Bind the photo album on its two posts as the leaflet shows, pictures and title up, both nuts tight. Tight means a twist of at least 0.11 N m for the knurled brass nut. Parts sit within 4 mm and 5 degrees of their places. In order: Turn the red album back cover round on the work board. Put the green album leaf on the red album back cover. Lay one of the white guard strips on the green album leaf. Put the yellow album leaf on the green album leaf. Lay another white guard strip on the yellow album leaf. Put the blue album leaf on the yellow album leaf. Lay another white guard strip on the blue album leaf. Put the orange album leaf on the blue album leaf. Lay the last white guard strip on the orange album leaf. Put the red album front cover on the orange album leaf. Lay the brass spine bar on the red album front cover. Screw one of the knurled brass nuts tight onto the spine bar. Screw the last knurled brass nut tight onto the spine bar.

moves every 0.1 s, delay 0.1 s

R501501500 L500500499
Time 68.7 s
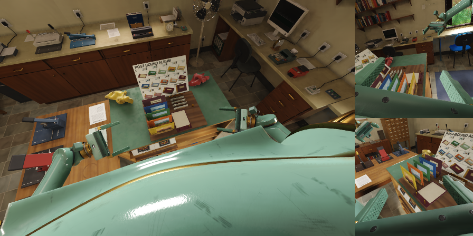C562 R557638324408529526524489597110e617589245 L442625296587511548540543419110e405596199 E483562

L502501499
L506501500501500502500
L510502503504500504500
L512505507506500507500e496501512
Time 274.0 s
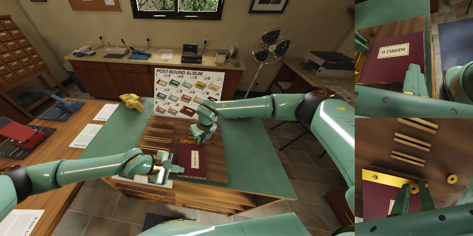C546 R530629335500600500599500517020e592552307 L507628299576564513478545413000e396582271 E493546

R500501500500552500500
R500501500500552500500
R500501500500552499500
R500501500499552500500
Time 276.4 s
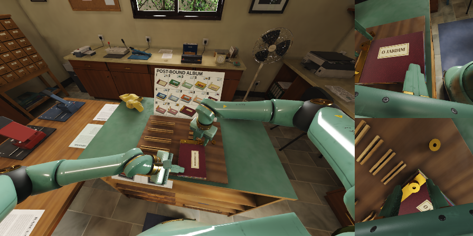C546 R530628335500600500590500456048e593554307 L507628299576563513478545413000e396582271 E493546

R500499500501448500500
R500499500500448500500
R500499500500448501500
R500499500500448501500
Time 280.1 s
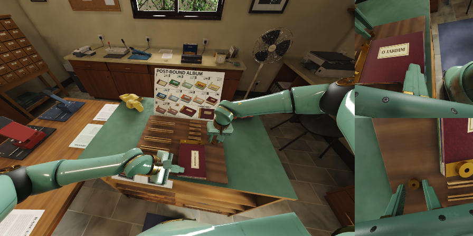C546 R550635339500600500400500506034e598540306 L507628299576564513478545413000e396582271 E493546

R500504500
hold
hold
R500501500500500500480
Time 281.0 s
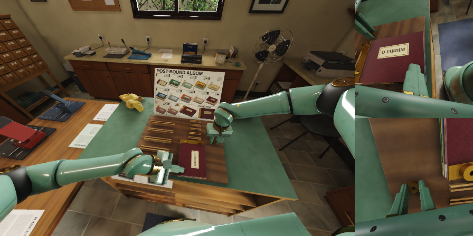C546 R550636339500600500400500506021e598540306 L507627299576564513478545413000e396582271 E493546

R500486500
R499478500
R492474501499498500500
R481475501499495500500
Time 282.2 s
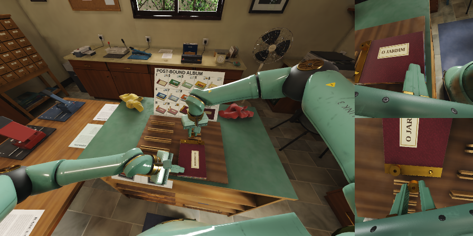C546 R515622342500600499403500477021e571535315 L507627299576563513478545413000e396582271 E493546

R486501501501496500500
hold
hold
hold
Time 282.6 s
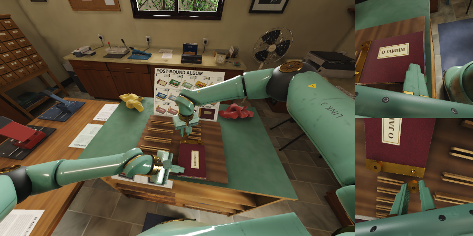C546 R510622342500600500404500472021e568535315 L507627299576563513478545413000e396582271 E493546

hold
R500503498500499500500
R500505495500498500500
R501507491500497501500
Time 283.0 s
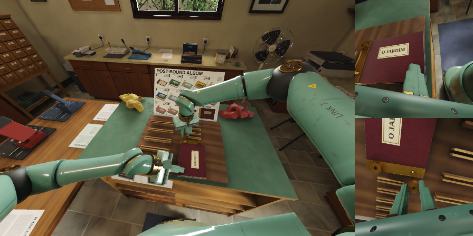C546 R510623341500600500404500470021e568536315 L507627299576563513477545413000e396582271 E493546

R501509489500497501500
R501509491499498500500
R500508495499498500500
R500507498500499500500
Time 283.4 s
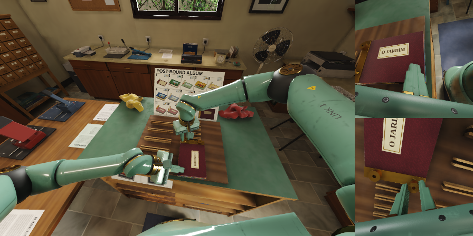C546 R510626338500600499406499467021e569537315 L507627299576564513477545413000e396582271 E493546

R500506499
R500505500
R500504501
hold
hold
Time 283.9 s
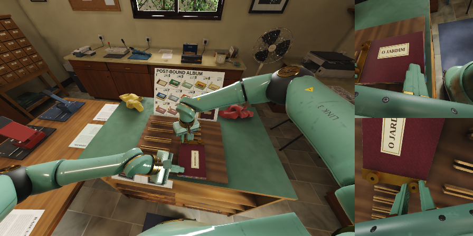C546 R510628337500600500406500467021e569538315 L507627299576564513478545413000e396582271 E493546

R500504500500522500500
R500504501500544500500
R500504500500551500500
R500504500500552500500
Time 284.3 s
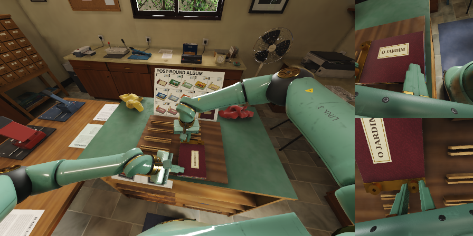C546 R511628337500600500401500517021e570539315 L507627299576564513478545413000e396582271 E493546

R499504500500552500500
R499504500500553500500
R499503501500553500500
R499503501500553500504
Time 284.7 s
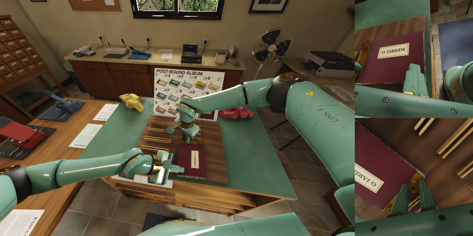C546 R511628337500600500442500582020e571542315 L507627299576564513478545413000e396582271 E493546

R498503501500552500500
R498503502500552500500
R499503502500553500500
R499503502500553499500
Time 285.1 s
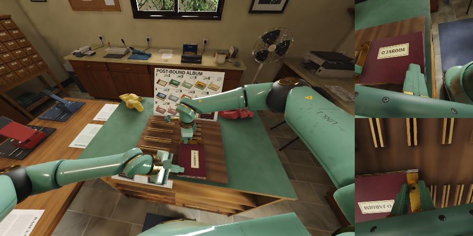C546 R511628337500600500517500599020e573546315 L507627299576564513478545413000e396582271 E493546

R499503502500553499500
R499503502501553500500
R500503503501553500500
R500502503501552499500
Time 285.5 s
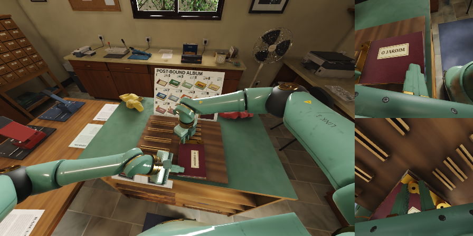C546 R510628337500600500582500557020e574549314 L507627299576564513478545413000e396582271 E493546

R500502503501552499500
R500502503500553500500
R501502503500553500500
R501502503501553499500
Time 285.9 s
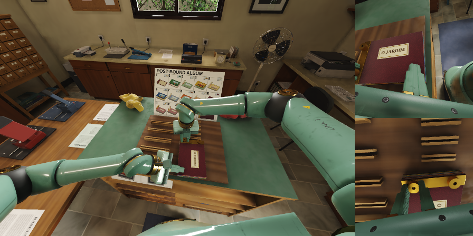C546 R510628337500600499599500484020e575554313 L507627299576563513478545413000e396582271 E493546

R501502503501553499500
R501502503500553499500
R501502503500553499500
R501502503500553499500
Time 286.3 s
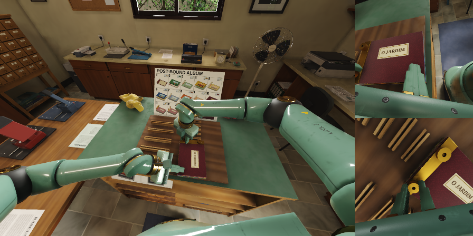C546 R510628337500600499558500418020e576559312 L507627299576563513478545413000e396582271 E493546

R502502503500553499500
R502502502500553499500
R502502502500553499500
R501502502500549499500
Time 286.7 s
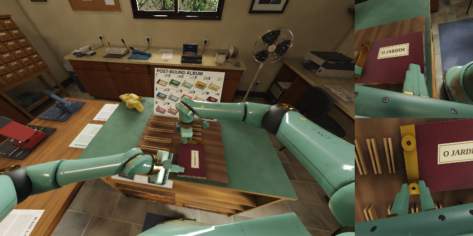C546 R510628337500600500483500401020e576564310 L507627299576563513478545413000e396582271 E493546

R501502502500531500500
R501502501500512500500
hold
hold
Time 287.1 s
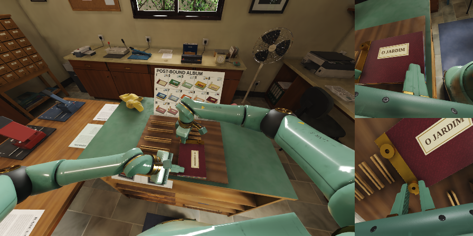C546 R510628337500600500457500410020e576566309 L507627299576563513478545413000e396582271 E493546

R501502501500500500515
R501502501500500500512
hold
hold
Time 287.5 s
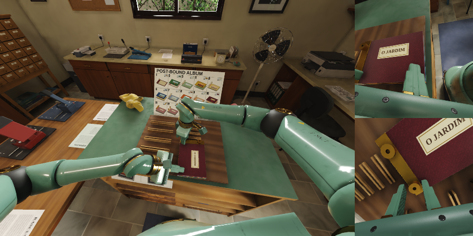C546 R510629337500600500457500410032e576566309 L507627299576564513478545413000e396582271 E493546

R500501500500496500500
R500501500500478500500
R500501500500459500500
R500501500500450500500
